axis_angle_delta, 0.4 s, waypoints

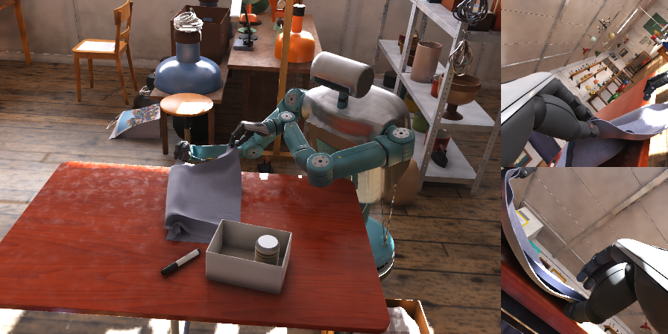R 680 -383 751, 76 64 -12, 9 8 99, 34, tips 15 19 125, 21 69 126, 4 67 126. L 545 -225 848, 69 -21 -69, -66 20 -72, 0, tips 14 -37 126, 20 -51 126, 4 -52 126. Camera 1559 921 1684, -59 -61 -52, -74 67 5

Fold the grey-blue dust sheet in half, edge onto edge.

right position: -0.3 -0.3 0.4; rotation: -0.57 0.82 0.00 2.1; gripper: 1.7; thumb: 0.0 0.9 0.0; index: 0.0 -1.0 0.0; middle: 0.0 -1.0 0.0
left position: 0.0 0.0 0.0; gripper: 0.0; thumb: 0.3 -2.1 -0.7; index: 0.0 1.1 -0.4; middle: 0.0 0.6 -0.3
